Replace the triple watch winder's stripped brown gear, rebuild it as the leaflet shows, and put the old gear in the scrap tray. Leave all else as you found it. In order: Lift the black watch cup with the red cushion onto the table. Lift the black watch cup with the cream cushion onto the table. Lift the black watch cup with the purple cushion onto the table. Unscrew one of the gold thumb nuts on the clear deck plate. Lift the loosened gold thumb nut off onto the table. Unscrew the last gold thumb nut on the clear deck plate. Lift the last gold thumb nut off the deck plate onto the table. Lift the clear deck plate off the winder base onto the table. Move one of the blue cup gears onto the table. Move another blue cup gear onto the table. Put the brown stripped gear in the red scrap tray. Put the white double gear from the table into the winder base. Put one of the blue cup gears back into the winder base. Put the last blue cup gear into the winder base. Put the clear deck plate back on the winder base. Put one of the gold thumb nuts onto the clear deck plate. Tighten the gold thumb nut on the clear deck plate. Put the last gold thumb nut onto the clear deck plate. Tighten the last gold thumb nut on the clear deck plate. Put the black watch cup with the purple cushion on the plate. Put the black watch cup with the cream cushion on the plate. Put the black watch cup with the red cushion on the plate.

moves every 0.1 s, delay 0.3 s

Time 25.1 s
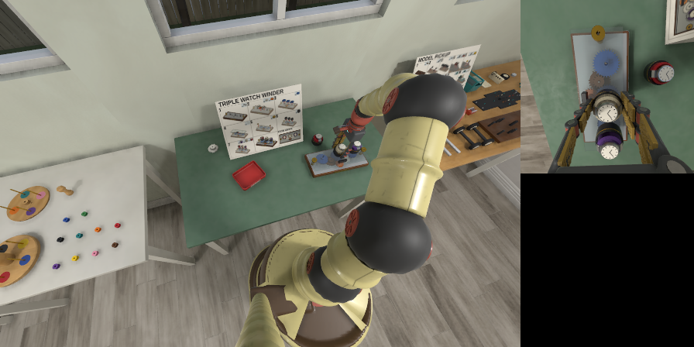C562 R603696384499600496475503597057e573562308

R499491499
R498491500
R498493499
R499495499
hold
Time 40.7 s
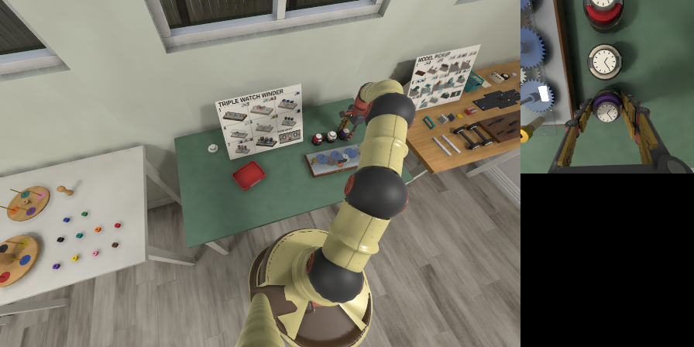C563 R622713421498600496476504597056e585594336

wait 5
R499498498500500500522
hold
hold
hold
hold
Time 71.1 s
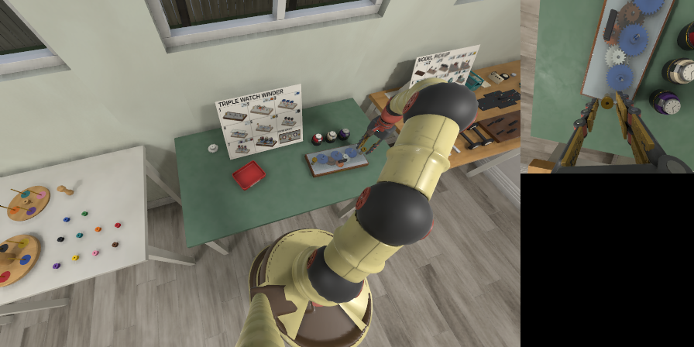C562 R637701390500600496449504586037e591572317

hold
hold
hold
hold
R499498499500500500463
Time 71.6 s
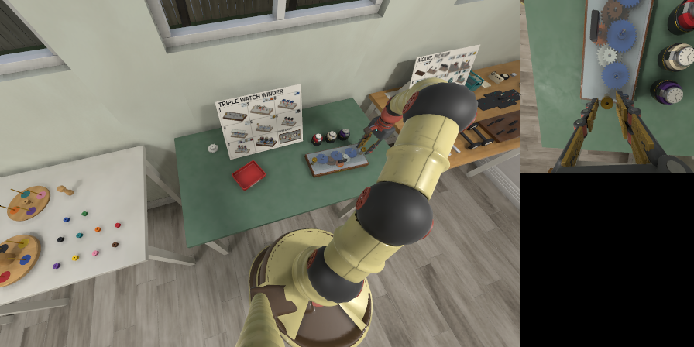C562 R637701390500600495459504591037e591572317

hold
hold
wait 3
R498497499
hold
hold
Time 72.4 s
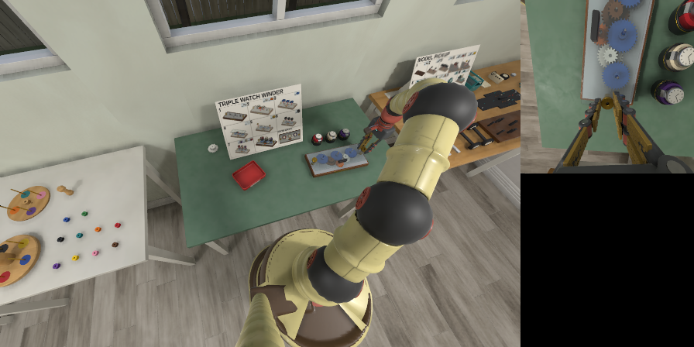C562 R637701390500600495459504591024e591572318

hold
R499497499
hold
hold
hold
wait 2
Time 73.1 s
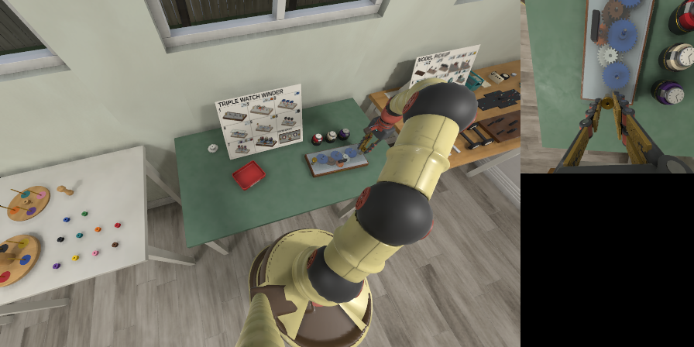C562 R637701390500600495459504591023e591572317

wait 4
R500497499
hold
hold
R500497499500492500500
R500497499500477500500
R500497499500464500500
R499497499500459499500
R499497499500459499500
R499497499500459500500
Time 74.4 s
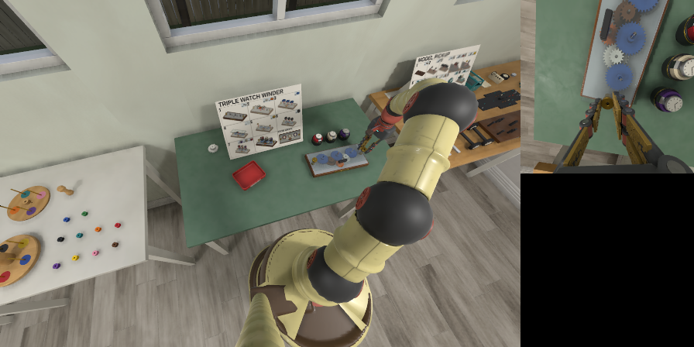C562 R638701390501600495442504582023e591572317

R499497499500460500500
R499497499500460500500
R499497499500460500500
R499497499500459500500
R499497499500459500500
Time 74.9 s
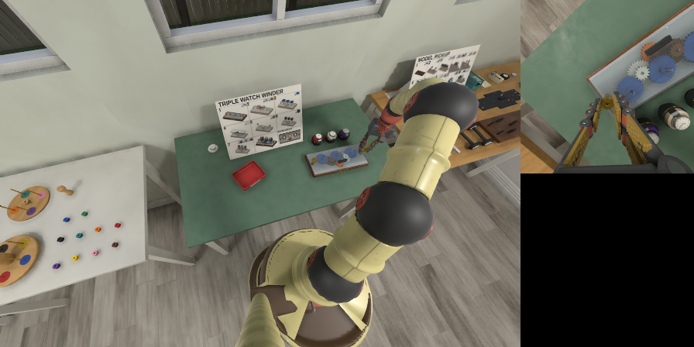C562 R637701391504600497403504524023e591572317

R499497499500459500500
R499497499500460500500
R499497499500460500500
R499497499500459500500
R499497499500459499500
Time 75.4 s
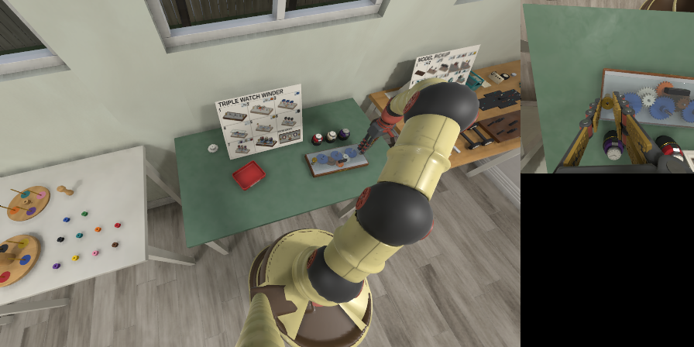C562 R636701392505600500411504455023e591572317

R499497499500459499500
R499497499500460500500
R499497499500460500500
R499497499500459500500
R499497499500459499500
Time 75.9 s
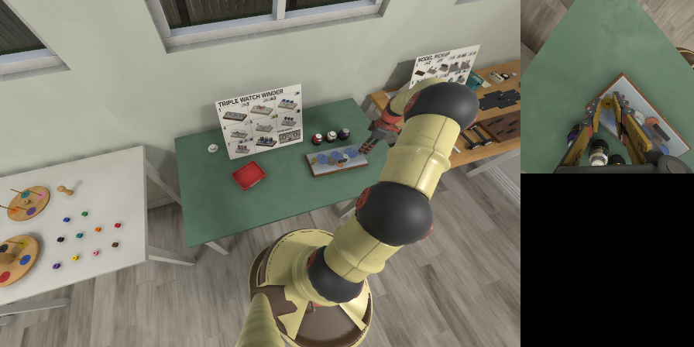C562 R635701392504600503461504408023e591572317

R499497499500468499500
R499497499500483500500
hold
hold
hold
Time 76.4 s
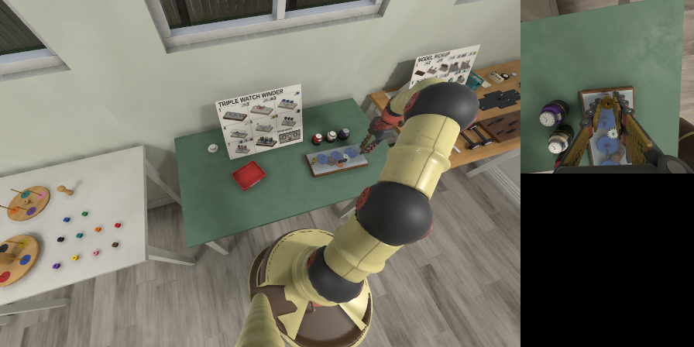C562 R634701391501600505523504403023e591572317

R499498499
R499497499
hold
R499496498
hold
R499498499
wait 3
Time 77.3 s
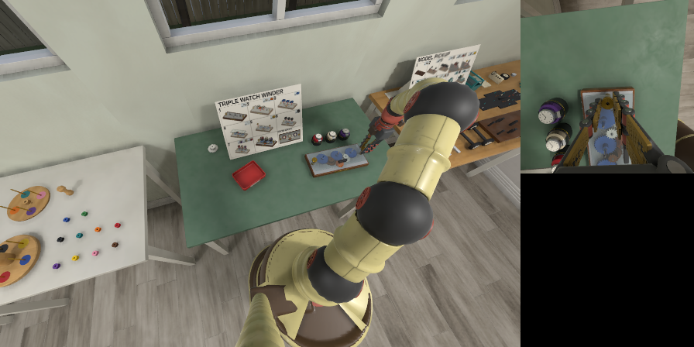C562 R634701391501600505524504403023e591572317

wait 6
R499498498
hold
hold
hold
hold
R499498499
hold
hold
R499498499500500500514
hold
hold
hold
hold
hold
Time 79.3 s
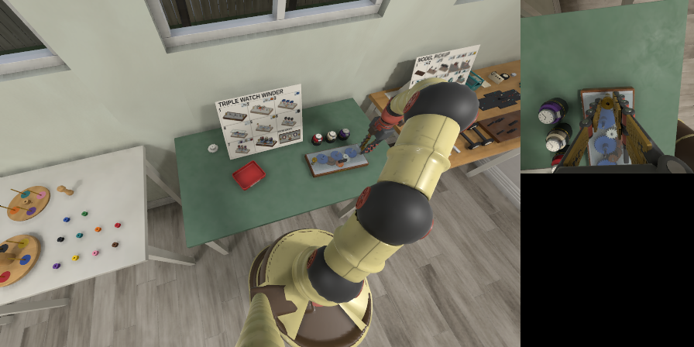C562 R634701391501600505524504403023e591572317

hold
hold
hold
hold
hold
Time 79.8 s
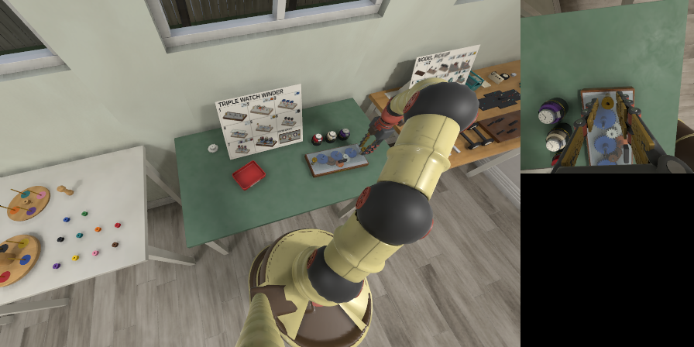C562 R634701392501600505524504403037e591572317

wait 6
R500498499500500500463
hold
hold
R499498498
hold
hold
R499498499
hold
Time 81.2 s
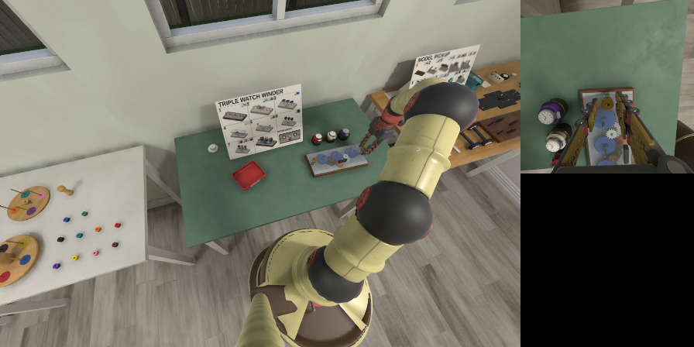C562 R635701391501600504524504403032e591572317

hold
hold
hold
hold
hold
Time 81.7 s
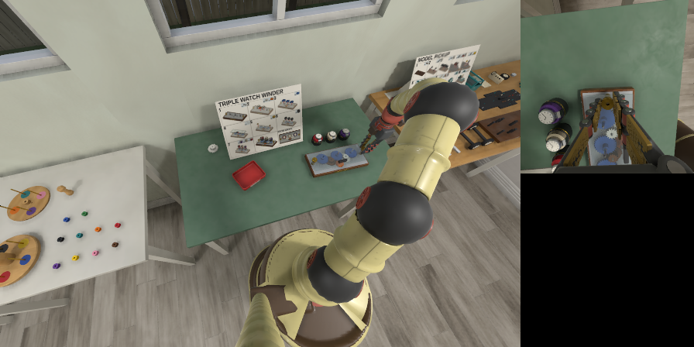C562 R635701391501600505524504403023e591572317

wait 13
R499498499500500500514
R499498499500500500513
hold
hold
hold
hold
hold
hold
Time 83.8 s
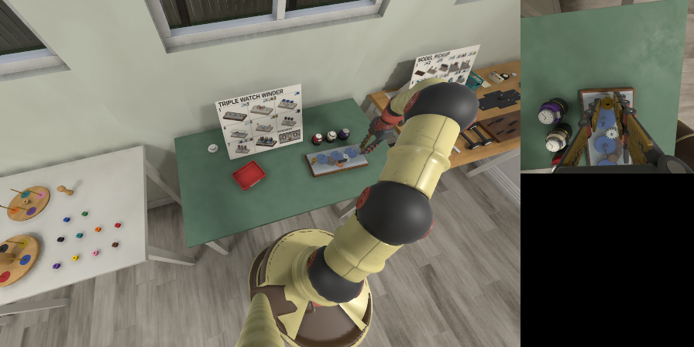C562 R634701391501600505524504403029e591572317

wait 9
R499498499500507500500
R499498499500519500500
R499498499500529500500
R499498498500533500500
R499498498500534500500
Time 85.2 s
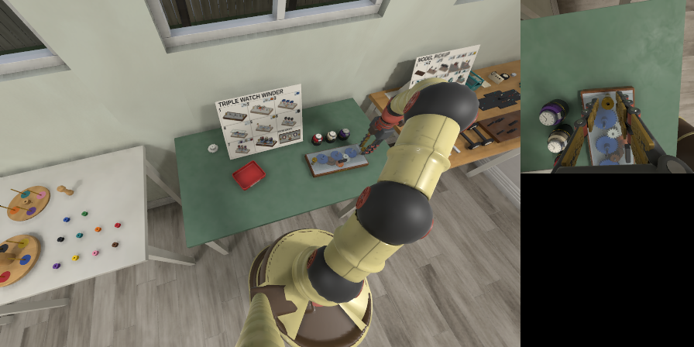C562 R635701392501600504518504402036e591572318

R499498498500533500500
R500498499500533500500
R500498499500533500500
R500498499500533500500
R499498499500533500500
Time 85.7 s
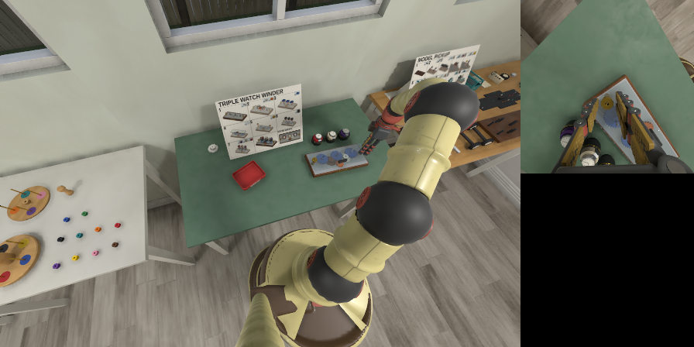C562 R635701392503600503462504407036e591572317

R499498499500534500500
R499498499500534500500
R499498499500533500500
R499498499500533500500
R499498499500533500500
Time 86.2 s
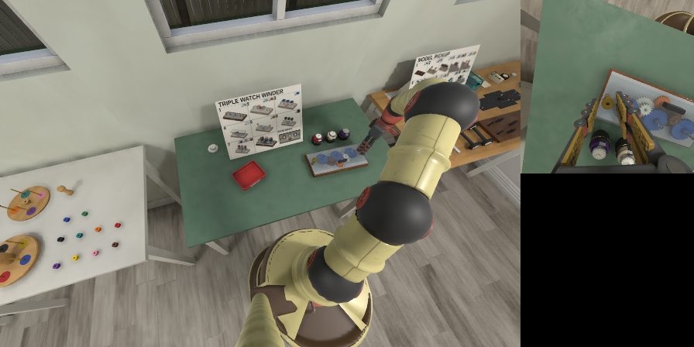C562 R636701392504600501417504444036e591572317

R499498499500533500500
R499498499500533500500
R499498499500533500500
R499498499500533500500
R499498499500533500500
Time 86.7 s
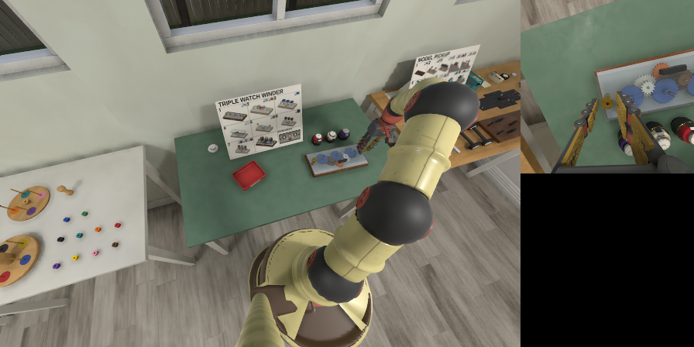C562 R637701392504600498400503498036e591572317

R499498499500533500500
R499498499500534500500
R499498499500534500500
R499498499500533500500
R499498499500533500500
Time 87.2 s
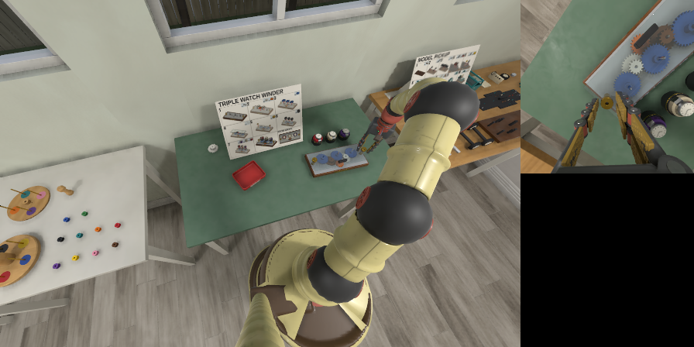C562 R637701391502600496415504553036e591572317

R499498499500533500500
R499498499500533500500
R499498499501526500500
R499498499501514500500
hold
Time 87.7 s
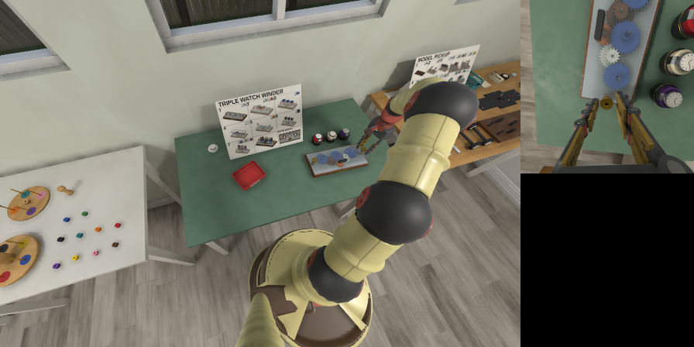C562 R637701390499600496459504591036e591572318

hold
hold
R500498498
hold
hold
hold
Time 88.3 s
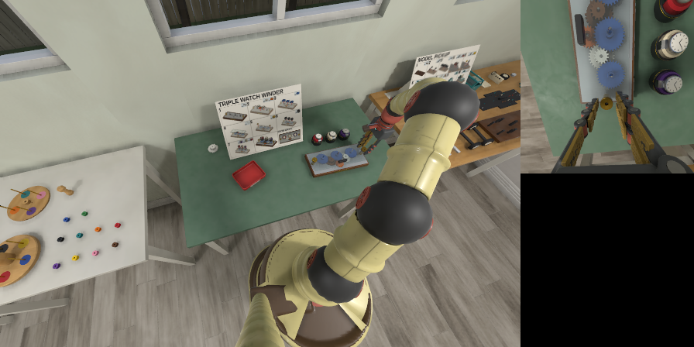C562 R637701390499600497476503597036e591572317

R499498499500500500464
hold
hold
hold
hold
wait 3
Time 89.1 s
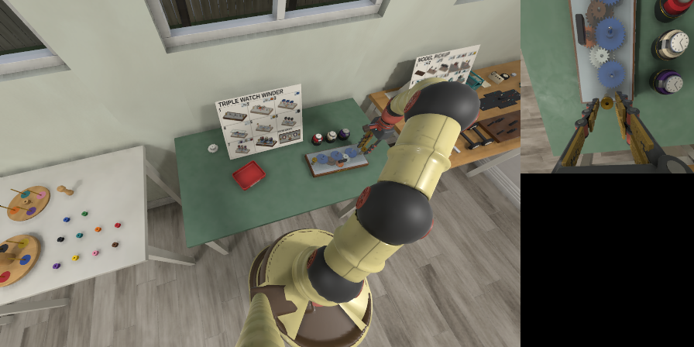C562 R637701390498600496476503597031e591572317

hold
hold
hold
hold
R499498499
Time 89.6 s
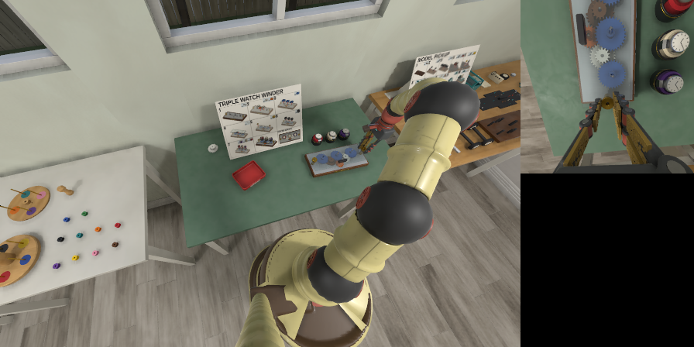C562 R637701390498600496476503597023e591572318

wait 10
R499498499500497500500
R499497499500490500500
R499497499500485500500
R499497499500483500500
R499497499500484500500
R499497499500484500500
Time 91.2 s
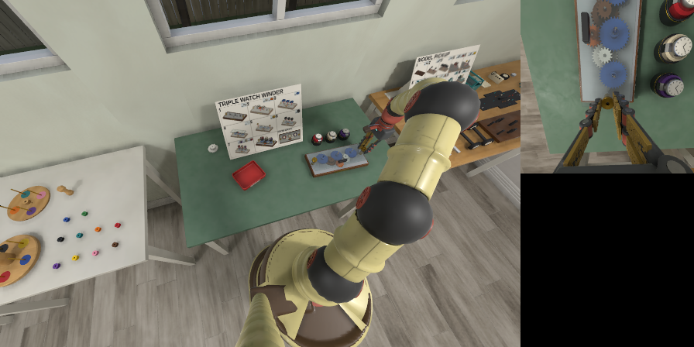C562 R637701389499600496468503595023e591572317

R499497499500483500500
R499497499500483500500
R500497499500483500500
R500497499500484500500
R500497499500484500500
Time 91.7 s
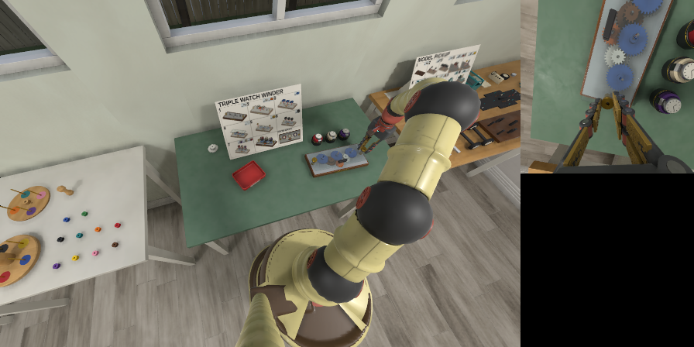C562 R637701390500600496442503581023e591572317

R500497499500483500500
R500497499500483500500
R499497499500483500500
R499497499501484500500
R499497499501484500500
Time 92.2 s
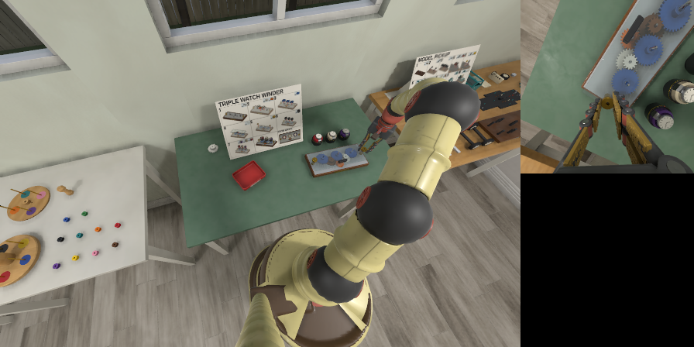C562 R638701390501600496421503561023e592572317

R499497499500484500500
R500497499500483500500
R500497499500487500500
R500497499500493500500
hold
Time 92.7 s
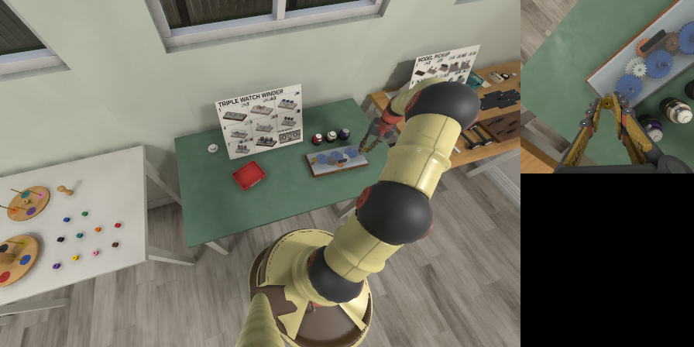C562 R637701391502600497407503537023e592572317

hold
R499497499500497500500
R499497499500483500500
R499497499501468500500
R499497499501459499500
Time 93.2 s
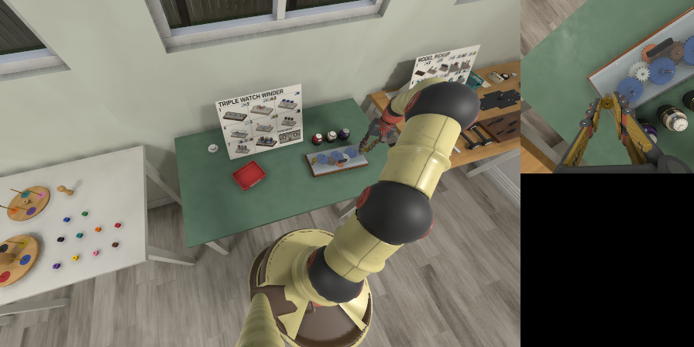C562 R638701391502600497404503527023e592572317

R499497499500457499500
R499497499500457499500
R499497499500456499500
R499497499500456500500
R499497499501456499500
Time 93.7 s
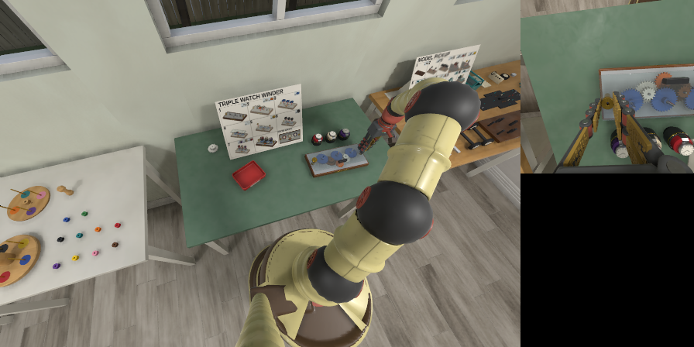C562 R637701392504600499405503469023e592572317

R499497499501457499500
R499497499501457500500
R499497499500457500500
R499497499501456499500
R499497499501456499500
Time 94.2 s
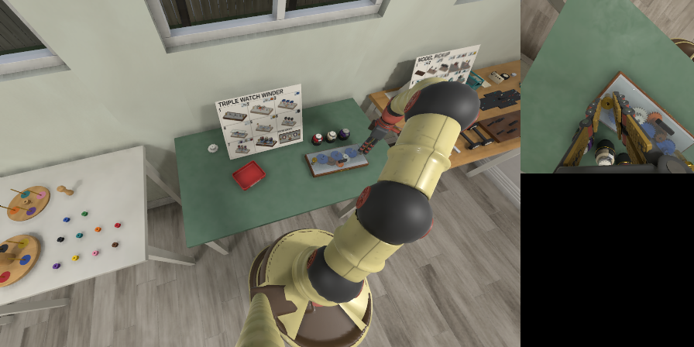C562 R635701392503600502452504412023e592572317

R499497499501457499500
R499497499500460500500
R499497499500473500500
hold
hold
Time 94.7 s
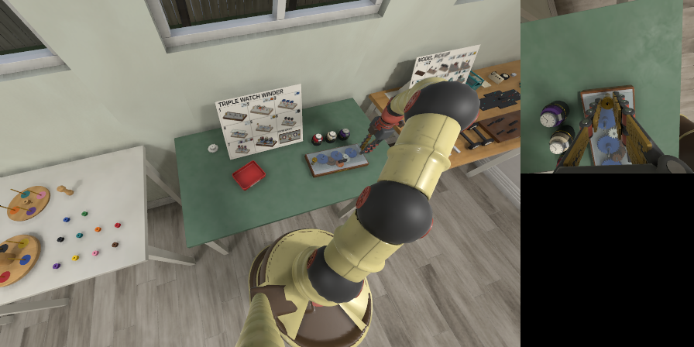C562 R634701391501600504525504403023e591572318

hold
R499498499
R499497499
hold
R499496498
hold
R499498499
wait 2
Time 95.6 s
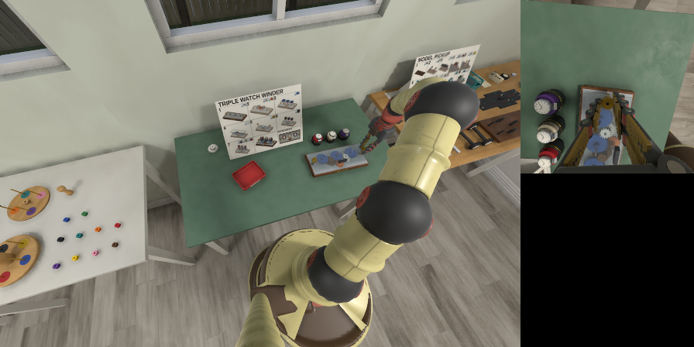C562 R634701391500600504540504409023e591572317

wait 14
R499498499500500500514
R499498499500500500513
hold
hold
hold
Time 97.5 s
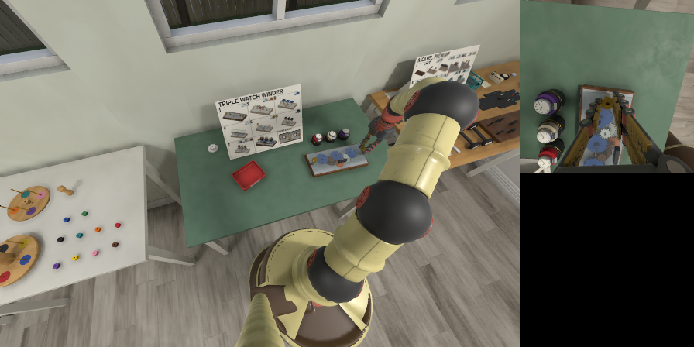C562 R634701391500600504540504409023e591572318

hold
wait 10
R499497499
hold
hold
hold
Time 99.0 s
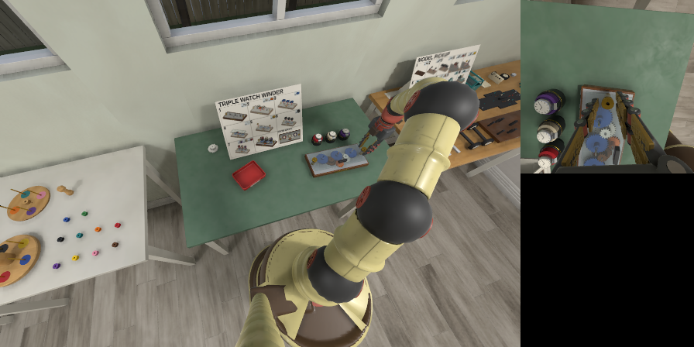C562 R634701391500600504540504409036e592572318

hold
R499498499500507500500
R499498499500519500500
R499498499500529500500
R500498498500533500500
R500498498500534500500
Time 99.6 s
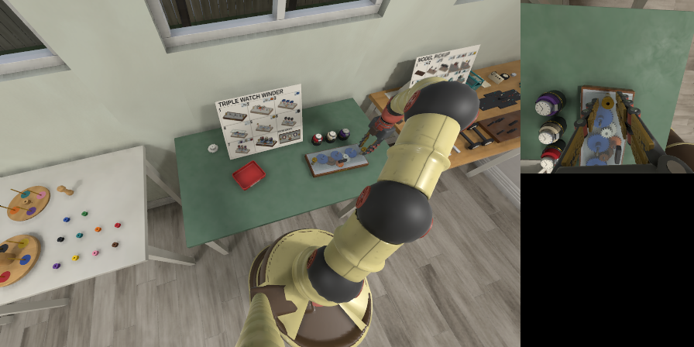C562 R634701391500600504535504406036e591572318

R500498498500534500500
R499498499500533500500
R499498499500533500500
R499498499500533500500
R499498499500533500500
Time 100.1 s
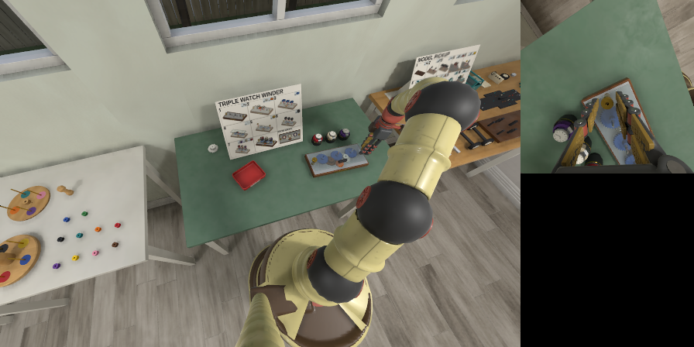C562 R635701392502600503478504403036e592572318

R500498499500533500500
R500498499500533500500
R499498498500533500500
R499498498500533500500
R499498499500533500500
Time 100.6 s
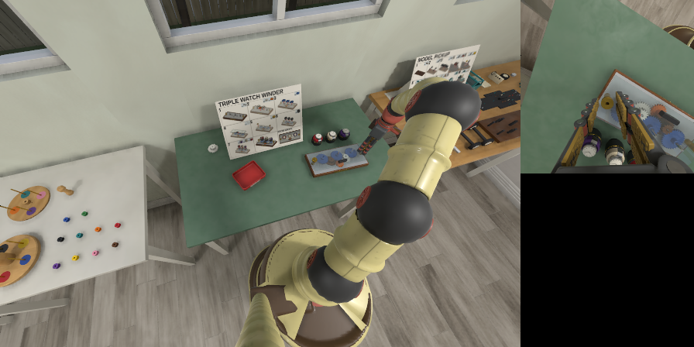C562 R636701392503600502428503430036e592571317

R499498499500533500500
R499498499500534500500
R499498498500534500500
R499498498500533500500
R499498499500533500500
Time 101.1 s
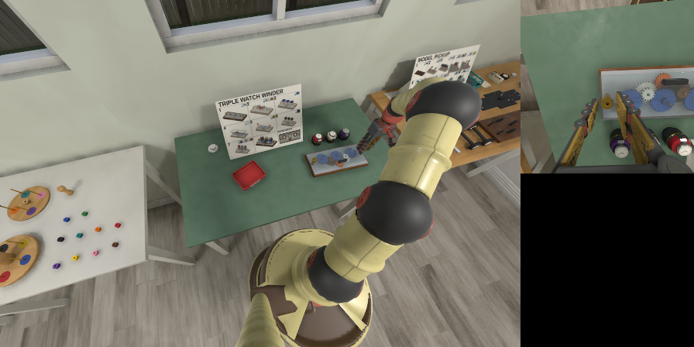C562 R637701392503600499402503481036e592571317

R499498499500533500500
R499499499500533500500
R499499499500533500500
R499498499500533501500
R499497499500533501500
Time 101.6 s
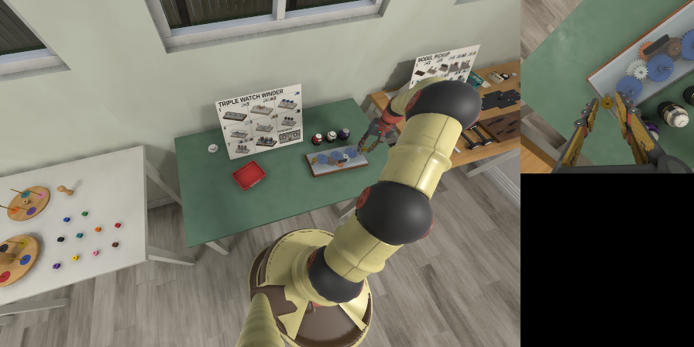C562 R637701391502600497408503538036e591571317

R499498499500533500500
R499498499500533500500
R499498499500527500500
hold
R499498498500504500500
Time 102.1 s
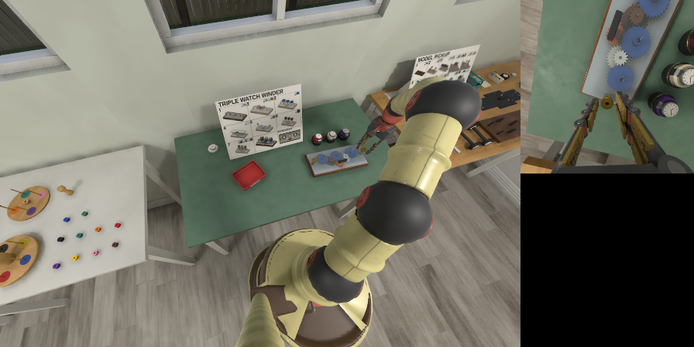C562 R637701390500600496444503582036e591571317

hold
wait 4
R500498499500500500464
hold
hold
hold
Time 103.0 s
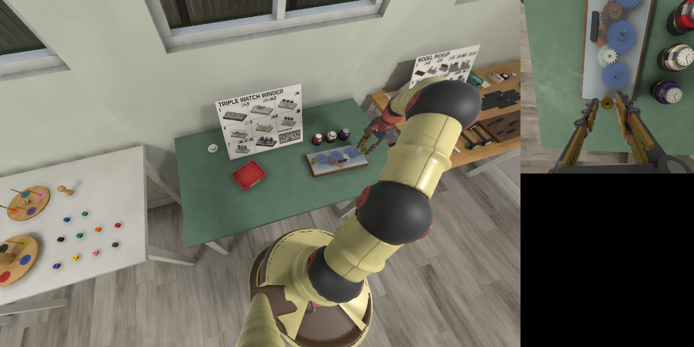C562 R637701390499600496460503591036e591571317

hold
hold
hold
hold
hold
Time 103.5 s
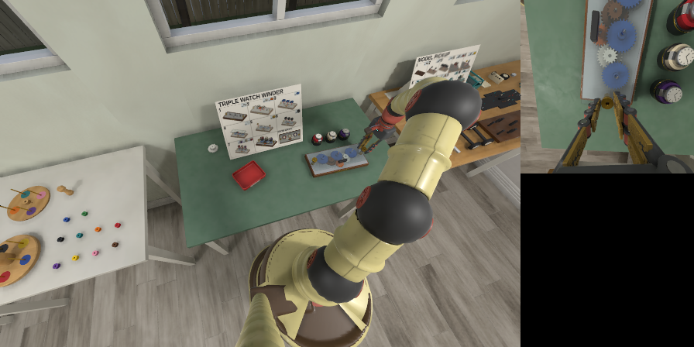C562 R637701390499600496460503591024e591571317

hold
hold
hold
hold
hold
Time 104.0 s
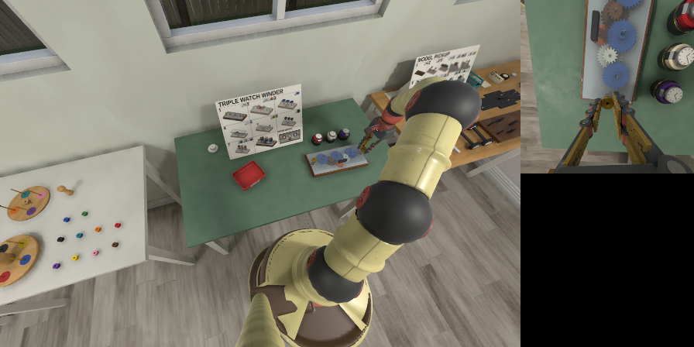C562 R637701390499600496460503591023e591571318

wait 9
R499498499
hold
hold
R499498499501491500500
R499498499501475500500
R499498499501462500500
R499498499500458500500
R499498499500457499500
R499498499501457499500
R499498499501457500500
